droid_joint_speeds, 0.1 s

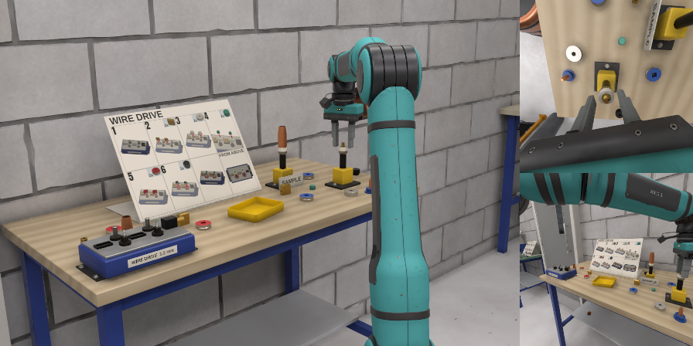R joints 24 12 86 0 82 35, 716 -298 132, 0 0 -100, 86 51 0, 38. Camera -772 704 517, 87 -42 -26, -44 -90 -3

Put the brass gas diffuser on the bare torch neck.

[-0.07, -0.06, -0.11, 0.01, 0.22, -0.13, 0.65]
